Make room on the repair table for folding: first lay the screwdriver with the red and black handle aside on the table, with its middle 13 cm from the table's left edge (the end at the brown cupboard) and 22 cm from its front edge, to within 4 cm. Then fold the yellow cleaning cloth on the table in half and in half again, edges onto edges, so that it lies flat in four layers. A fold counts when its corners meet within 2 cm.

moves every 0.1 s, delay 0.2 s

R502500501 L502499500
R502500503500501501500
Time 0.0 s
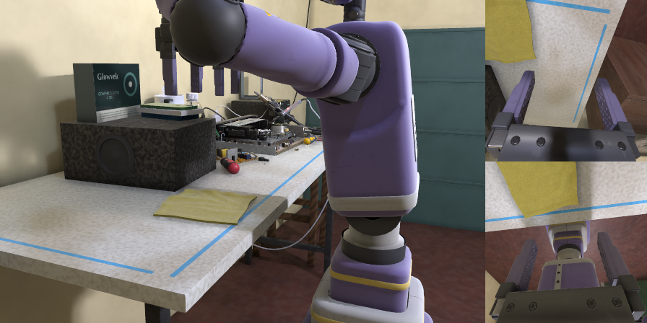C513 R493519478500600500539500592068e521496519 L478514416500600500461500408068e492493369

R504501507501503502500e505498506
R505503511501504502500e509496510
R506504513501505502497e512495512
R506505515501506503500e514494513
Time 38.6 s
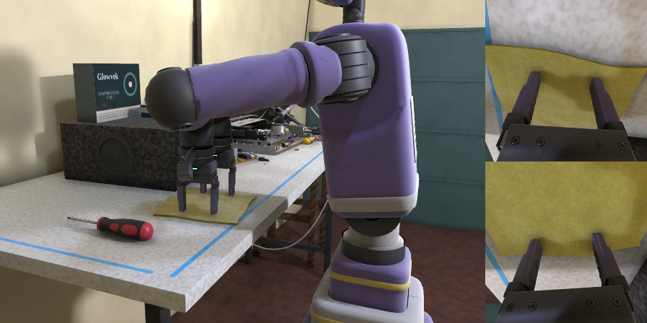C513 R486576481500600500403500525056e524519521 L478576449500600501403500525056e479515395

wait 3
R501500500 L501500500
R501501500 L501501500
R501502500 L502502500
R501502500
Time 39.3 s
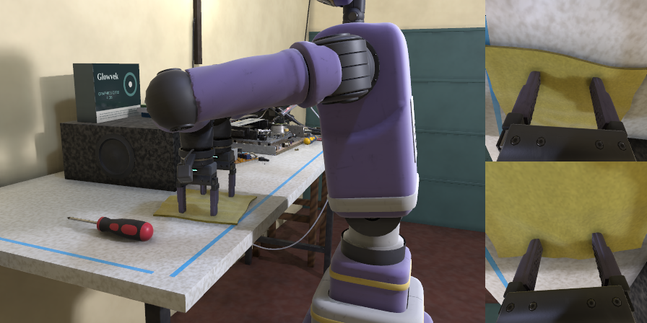C513 R486576481500600500403500525056e524519521 L478576449500600501403500525056e479515395

R501502500 L501502500
hold
hold
L501502500
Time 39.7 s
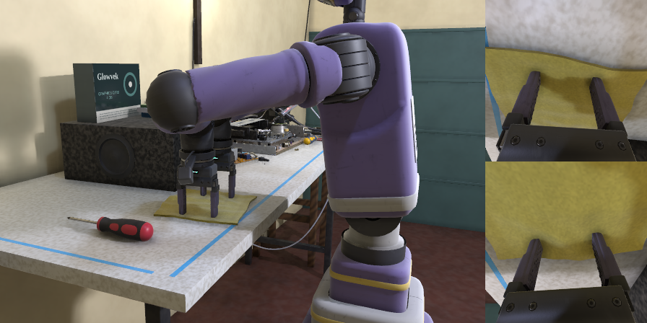C513 R486577481500600500403500525056e524519521 L478577449500600501403500525056e479515395

R501502500
hold
R501502500500500500494 L501501500500500500494
hold
R501501500 L501502500
hold
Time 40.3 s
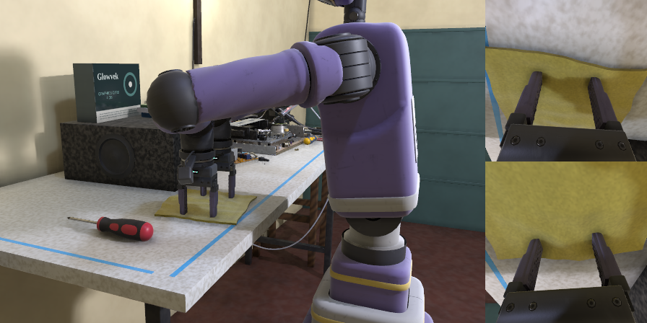C513 R486577481500600500403500525051e524519521 L478577449500600501403500525050e479515395

R501502500500500500496 L501501499500500500497
hold
R502501500
L501502500
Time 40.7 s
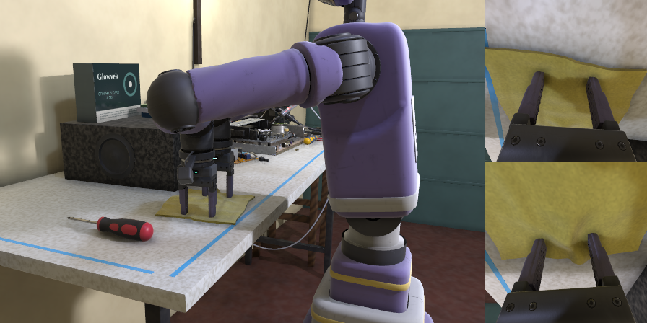C513 R486577481500600500403500525047e524519521 L478577449500600501403500525047e479515395

R501502500500501500496 L501502500500500500494
hold
R501501500500500500500
hold
R501502500500500500495 L502501499499500500497
hold
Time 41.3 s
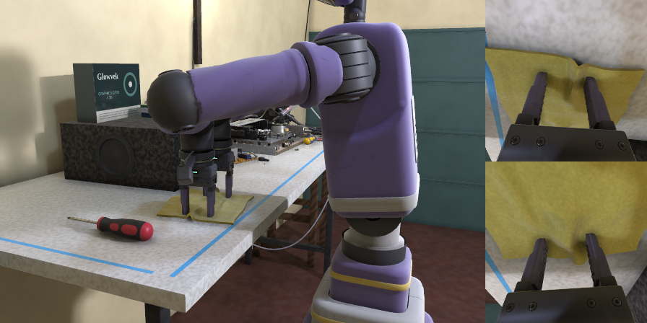C513 R486577481500600500403500526043e524519521 L478577449500600501403500525042e479515395

L501502499
R502501500
R502501500500500500496 L501502499500500500495
R501502500
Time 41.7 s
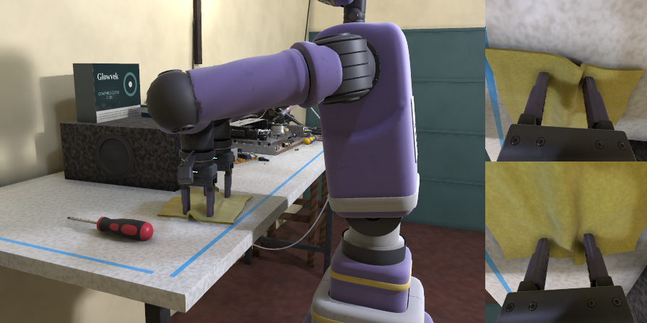C513 R486577481500600500403500526038e524519521 L478577449500600500403500525039e479515395

hold
hold
R501501500500500500496 L501501500500500500497
hold
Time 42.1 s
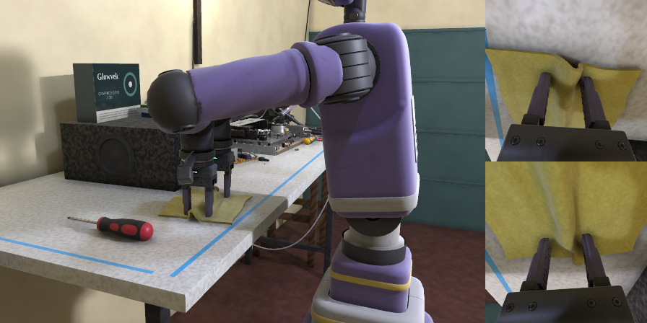C513 R486577481500600500403500526034e524519521 L478577449500600500403499525034e479515395

R501502500 L502502499
hold
R502502500500500500495 L501502500500500499495
hold
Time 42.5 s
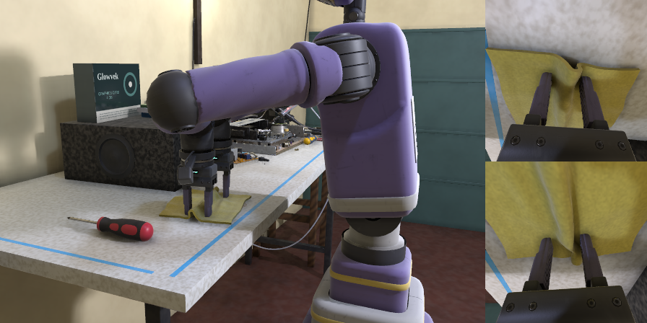C513 R486577481500600500403501526031e524519521 L478577449499600501403499525031e479515395

R501501500
hold
R501502500500500500497 L502501499500500500496
hold
L501502500
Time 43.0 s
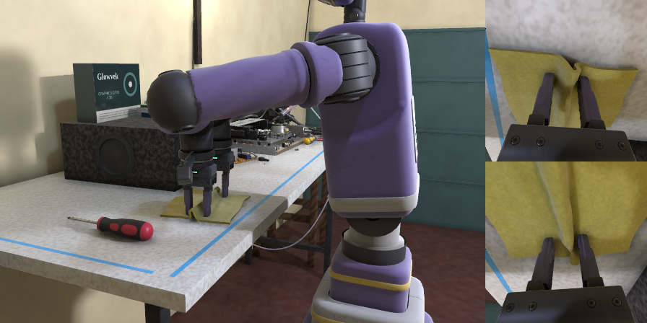C513 R486577481501600500403501526023e524519521 L478577449500600501403500525023e479515395

hold
R502501500500500500494 L501502500500500500496
hold
R501502500
hold
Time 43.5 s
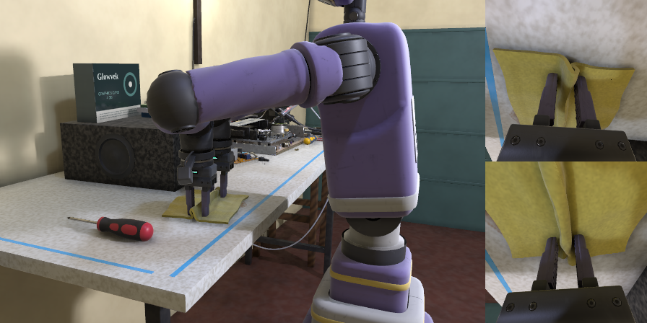C513 R486577481501600500403501526017e524519521 L478577449500600501403500525019e479515395

R501502500500500500497 L501501499500500500495
hold
L501502500
R502501500
R502501500500500500495 L502502499499500500497
R501502500
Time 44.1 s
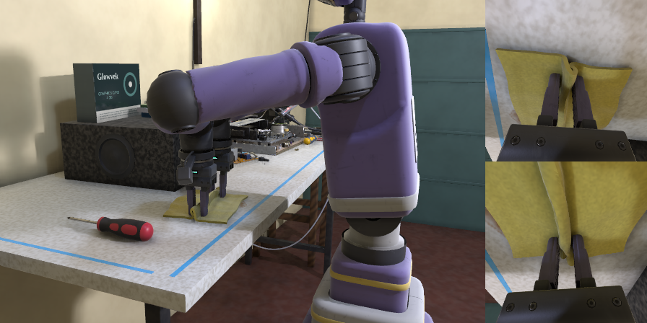C513 R486577481501600500403501526015e524519521 L478577449500600501403500525014e479515395

hold
L501502500500500500500
R501502500500500500497 L501501500500500500497
hold
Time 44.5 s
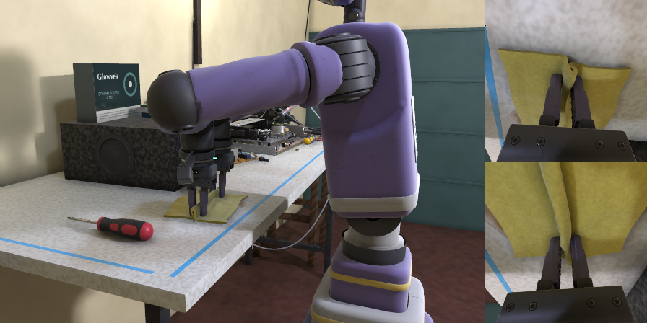C513 R486577481501600500403501526011e524519521 L478577449500600500403500525011e479515395

L501502499
R502501500
R501501500500500501497 L501502499500500500497
R501502500
R501502500500500500500
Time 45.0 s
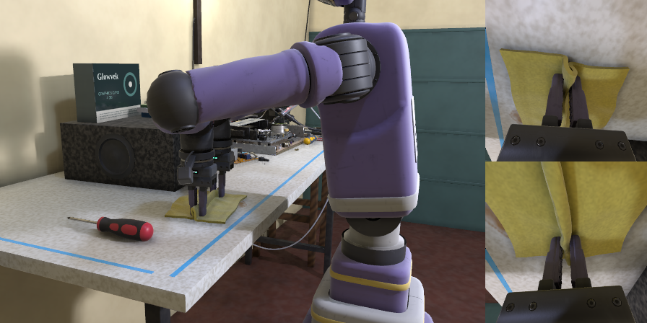C513 R486577481500600500403500526007e524519521 L478577449500600501403500525005e479515395

hold
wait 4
R501500500 L501500499
R501498500 L501498500
R501497500 L501497500
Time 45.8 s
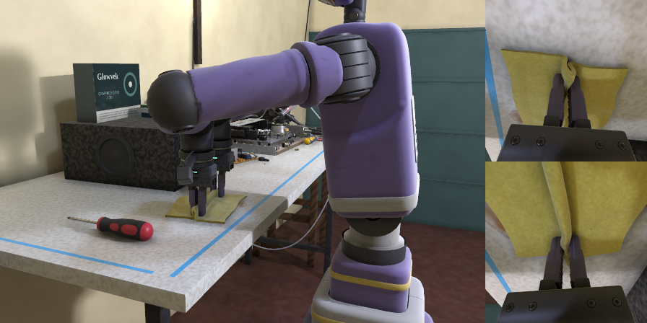C513 R486577481500600499403500526007e524519521 L478577449500600501403500525005e479515395

R501496500 L501496500
R501495501 L500495499
R500495501 L500495499
R500494500 L500494500
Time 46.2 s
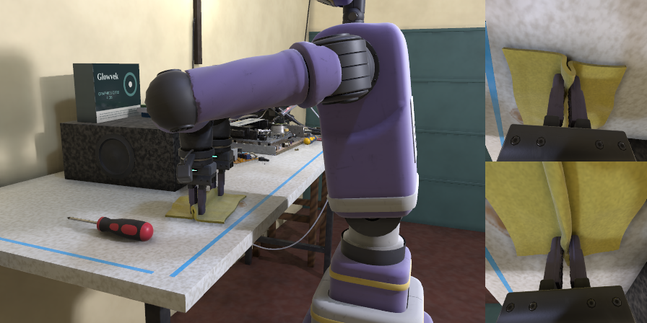C513 R486576481500600499403500526007e524519522 L478576449500600501403500525005e478515395

R500493500 L500493500
R500492501501500500500 L500492500
R499492501 L500491501
R499491500 L499491501
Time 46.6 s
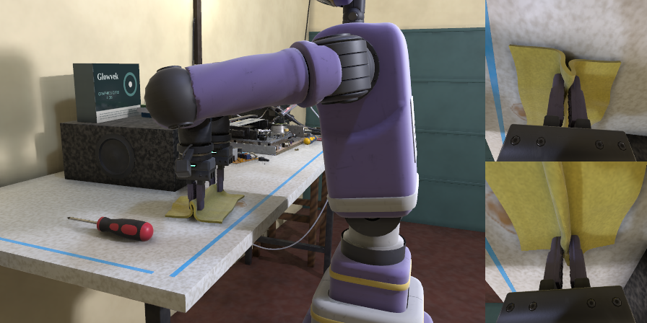C513 R486573481500600500403500526007e523517522 L477573449500600501403500525005e478513395

R498490500500500501500 L497490501
R497489501 L496490501500500501500
R496489502500500502500 L495489502500500502500
R494489502501500502500 L494488502500500503500
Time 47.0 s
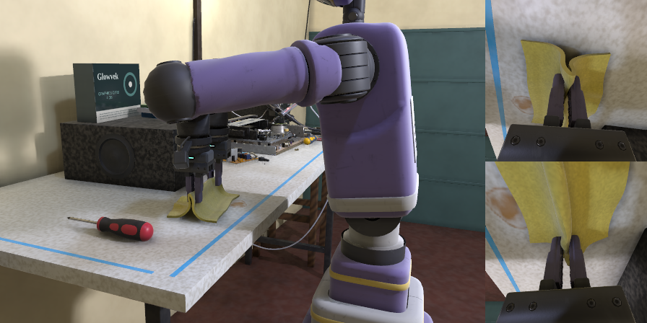C513 R484569481500600500403499526007e523515522 L476569450500600501403500525005e478511395

R494488503501500503500 L494489502501500503500
R494489502501500503500 L494490502501500503500
R495490502501500503500 L494491501501500504500
R496492501501500504500 L495492501501500504500
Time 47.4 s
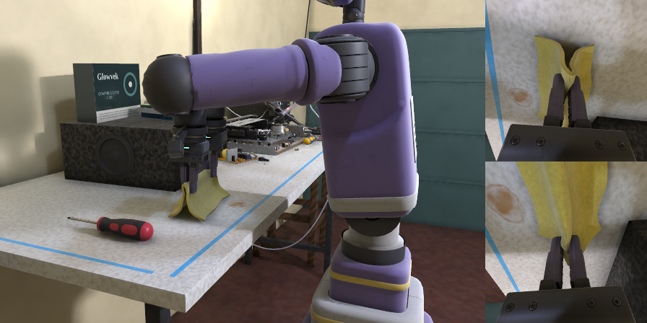C513 R481564482496600501403496526007e522513521 L473564451496600501403496525005e478509395

R496493501501500504500 L496493501501500503500
R496493502501500503500 L497493501500500503500
R497493502501500503500 L497494501500500504500
R497494501501500504500 L497495501501500504500
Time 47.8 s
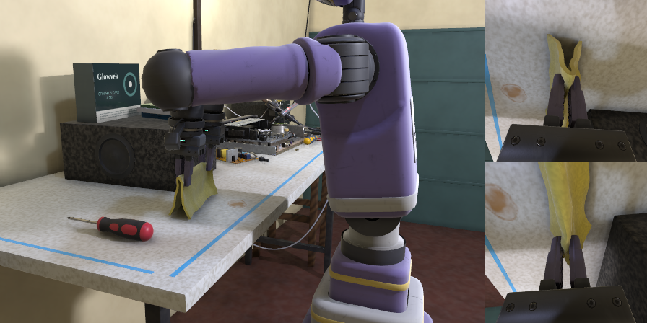C513 R479561483491600503404491525007e522511522 L470561451491600503404491525005e478508395

R498495501501500504500 L497495501501500504500
R499496501501500503500 L498496501501500503500
R499497501500500503497 L499496501501500503500
R499497501500500503500 L499496500501500503500
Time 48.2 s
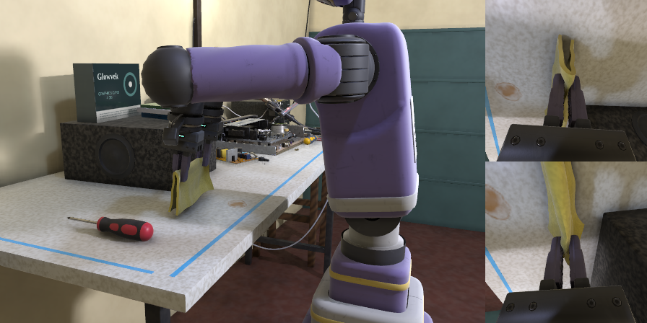C513 R477559483486599504404485525007e522510522 L469559452486599504404485525005e478507395

R499498501501500502500 L499497500501500503500
R500498501501500502500 L499498500
R500498500500500502504 L500498500500500502500
R500498500500500502500 L500498500500500502500
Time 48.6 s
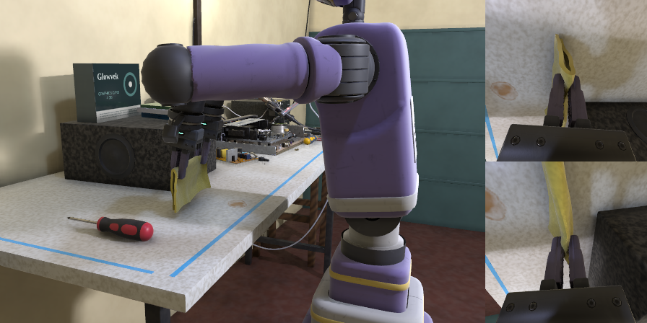C513 R476558484483598505405482525006e522510522 L468558452482598505405481525005e478506394

hold
R501499500501500501500 L501499500500500501500
hold
L501499500
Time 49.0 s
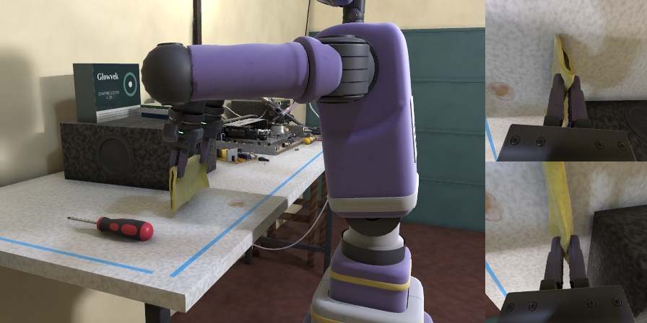C513 R476557484480598505405480525006e523510522 L467557452480598505405480525005e478506394

hold
hold
hold
R502500501500500501500 L502500500500500501500
R502501501 L502501500
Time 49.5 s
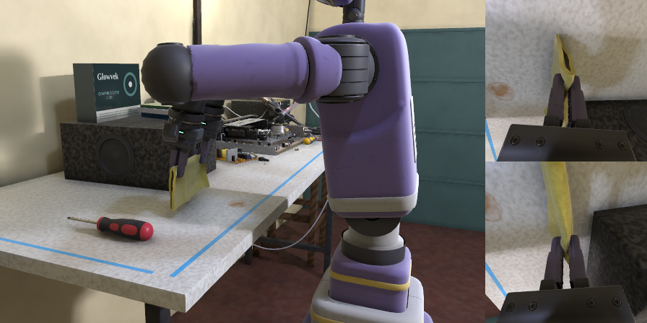C513 R476557484480598506405479525006e522509522 L467557452480598505405479525005e478506394

R501502501500500501500 L502501499501500501500
R501502500500500502500 L502502499501500502500
R502502500500500502500 L502502499
R503502500500500502500 L502501500500500502500
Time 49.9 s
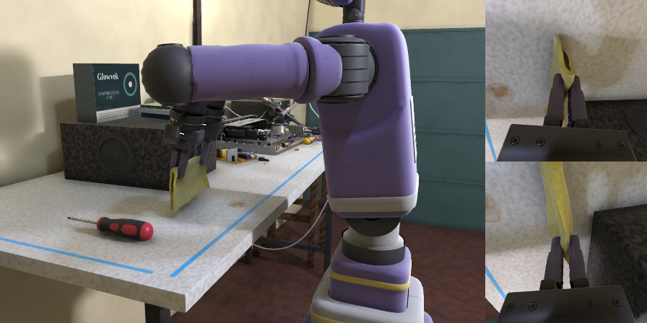C513 R476558484478597506406478525006e523510523 L467558452478597506406478524005e478507394

R503503500500500503500 L503502500501500503500
R503503500501500503500 L503503500501500503500
R504503500501500503500 L504503499501500503500
R504503500501500503500 L505503499501500503500
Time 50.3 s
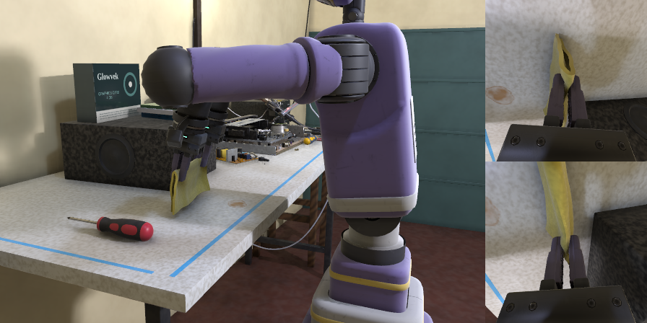C513 R476560484475597506407474525006e524511524 L468559452475597507406474524005e478507393

R506503499501500503500 L506503499501501503500
R508503499501500503500 L507503498501500504500
R509504499501500504500 L509504497501500505500
R510505498501500504500 L510505497501500505500
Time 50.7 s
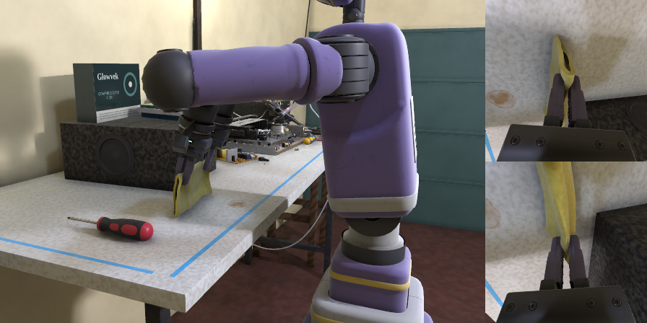C513 R478561483470595507408469524006e525512525 L470561452470595509408469524005e478509393

R510505498501500504500 L510505497500500504500
R509505498501500505500 L510505498501500504500e500501503
R509505498501500505500 L509505498501500505500
R509505498502500504500 L509505498501500505500
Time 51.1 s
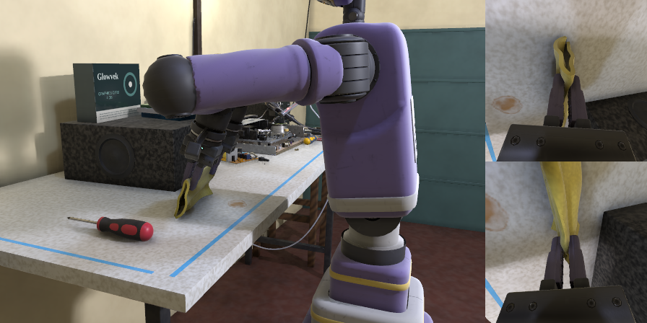C513 R482564482464593508410463524006e527514526 L474563451464593510410463524005e478510393

R509505497502500504500 L509505497501500505500
R509505497501500505500 L508506497501500505500
R508506498501500505500 L508506497501500504500
R508506498501500504500e501503501 L508506498501500504500
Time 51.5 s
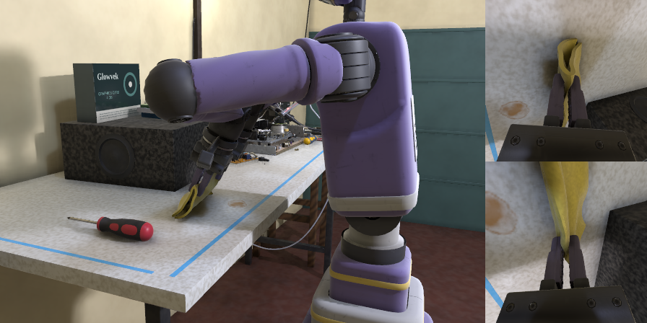C513 R486566481457590510413456523006e528517527 L477566450457590511413455523005e479512393

R508506498501500504500 L507506498501500504500
R508505499501500504500 L507505498501500504500
R507505499501500503500 L507505498501500503500
R507505499501500503500 L507505498501500503500
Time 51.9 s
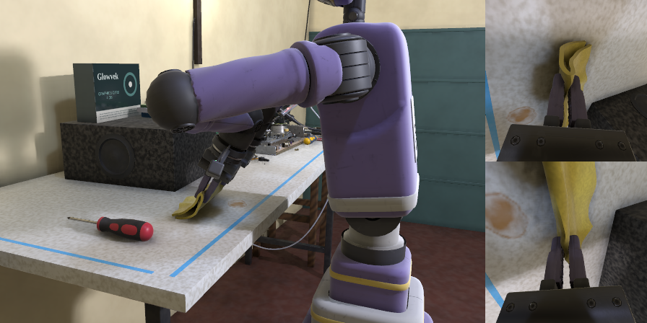C513 R488569481452587511416451522006e529519527 L480569449452587513416450522005e479516394

R506505499 L506505498501500503500
R505505499501500502500 L506504498500500503500
R505504499501500502500 L505504499500500502500
R505504500500500502500 L504504499500500502500
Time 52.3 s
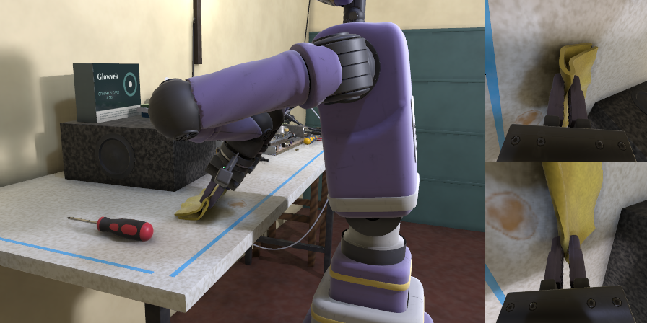C513 R491571480449585512418447522006e530521527 L483571448448585514418447522005e479519396

R504503500500500502500 L504503499500500502500
R503502500 L504503499
R503502499501500501500 L503503498501500501500
R503502499 L503502498501500502500
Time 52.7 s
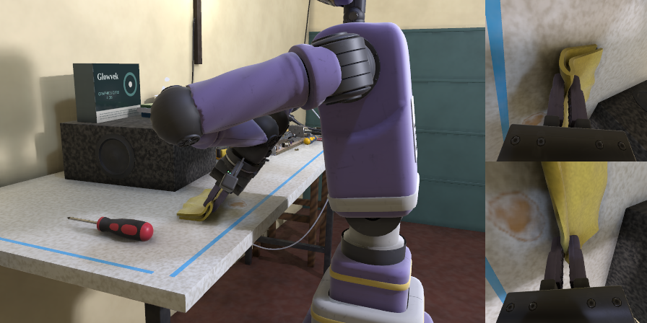C513 R492573480447584512419445521006e531523527 L484573448447583514419445521005e480521397

R502501499500501501500
hold
hold
R501499500500499500515 L501499500500500500514
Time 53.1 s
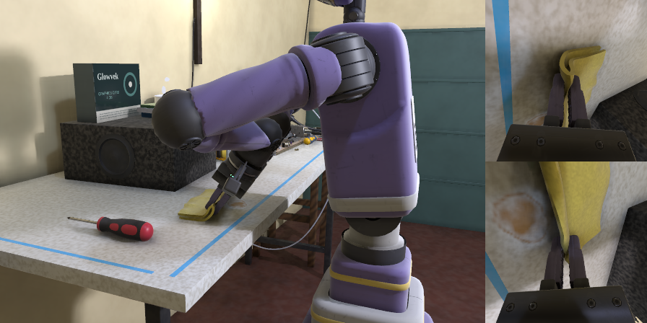C513 R492574480446583513420444522006e531524526 L485574448445582515420443521005e480522397

R501499500500500500506 L501499500500500500507
hold
hold
hold
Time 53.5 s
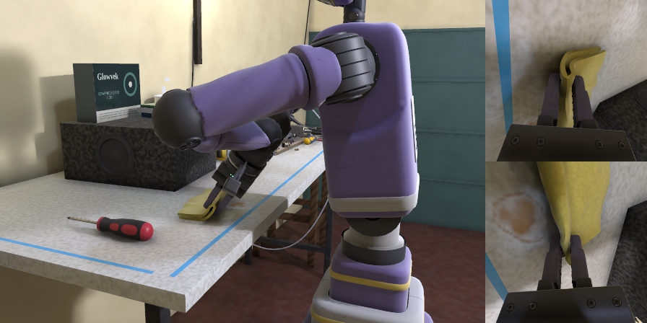C513 R492574480446583513420445522012e531524526 L485574448446583515420444521012e480522397

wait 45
R501500500500499500510 L501500500500500500510
hold
hold
hold
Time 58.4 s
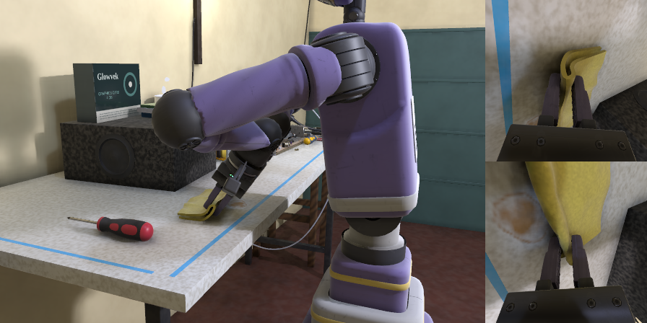C513 R492574480446583513419445521012e531524526 L485574448446583515420444521022e480522397

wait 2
R502499500
R503497499500500499500 L502497499499500499505
R503496499500500498504 L503495499499500498504
R504496499500500497500 L503495500499500497500
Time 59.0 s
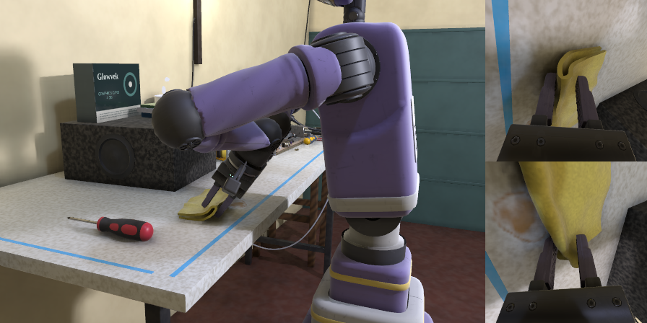C513 R493573480447584513419445521022e531524526 L485573448446583514420444521022e480521397

R504495498500500497508 L504495500499500496503
R505494498499500496500 L504494499499500496500
R506494499499500495504 L504493499499500495508
R505493499499500494500 L504493499498499494500
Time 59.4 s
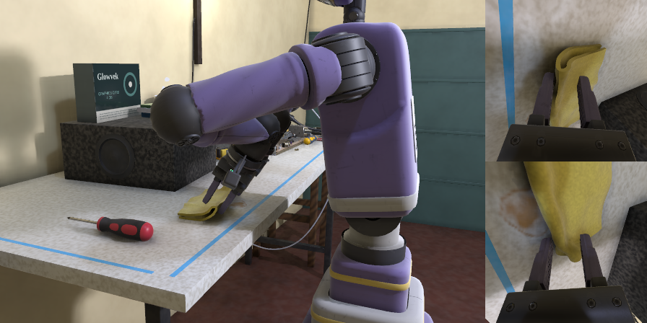C513 R494571479451586512416450522030e530522526 L486571447451586513417449522026e479520396

R503492499498500493500 L504492499498499493500
R503492499498500492500 L503491500498500492500
R503492500498500491503 L502491500498500492500
R502491501497500490500 L502492500498500491500
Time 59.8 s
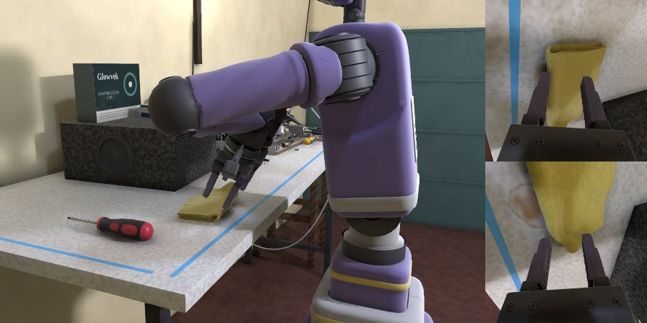C513 R496568479460591510412459523034e529519527 L487568447460591510412459523034e479516395

R502492502497500490500 L502493500497500490500
R502492502498500491500 L501492500497500490500
R502492502498500490503 L501492500498500490500
R502491503498500490500 L501492500498500491500
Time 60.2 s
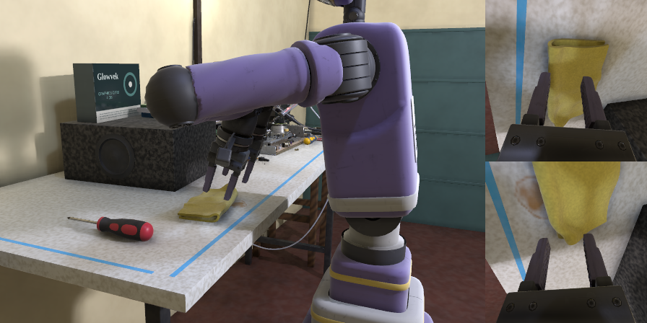C513 R496565480474596507407474524037e529516528 L487565447474596507407473524034e479513393

R501490504498500491503 L500492499497500492505e499490499
R501491507498500492500 L499491499497500492500
R502491510498500493503 L499490499498500492510
R502491511498500494500 L499490498498500494500
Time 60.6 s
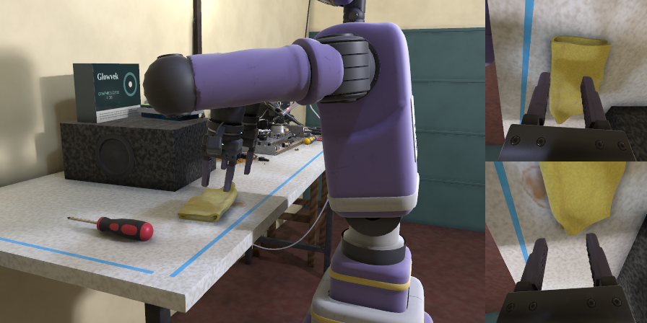C513 R496561482489599503404488524043e529512528 L487561447488599503404487525039e478509392

R501491512499500495500 L498491497499500495503
R501492511499500496500 L498492497499500496500
R501492510499501497504 L498492497499500496503
R501493509499501497500 L498493498499500497500
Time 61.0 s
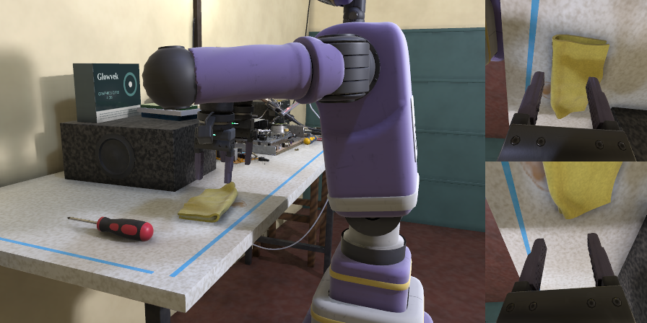C513 R497557487497600501403497525046e532510531 L486557446496600501403496525047e479507391

R501495508 L499495498499500497500
R501497504500500499500 L500497499
R501499501
hold
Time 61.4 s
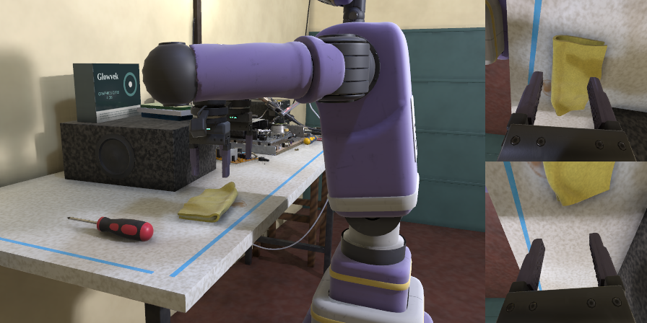C513 R497555490500600500403500525050e533509532 L485555445501600500403501525050e479506390

hold
L501500501500498501500
R501499501 L501500502500496501500
R502500502 L501500502500496500500
L501499502500495500500
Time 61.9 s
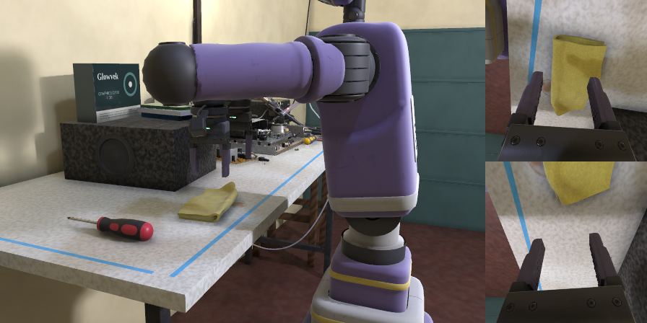C513 R497555490500600500403500525050e533509532 L485555446500600500403500523050e479506391

R502500501 L501499502500495500500
R502499502 L500500503500494500500
R502499502 L500500504500493500500
R502499502 L501500504500493500500
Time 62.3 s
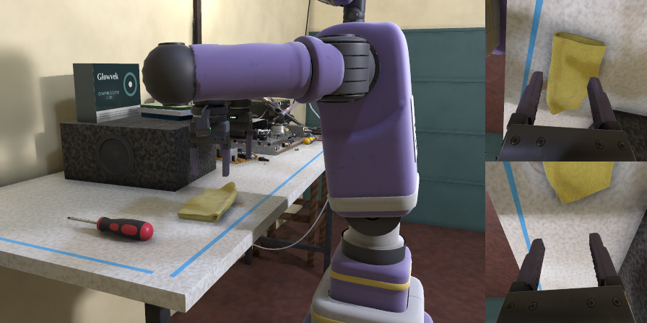C513 R497556491500600500403500525050e534509533 L485555447500600500401500516050e478506392

L501500504500492500500
R502499502 L501500505501491501500
R502499503 L501500505501490501500
R502499504 L501500505500489500500
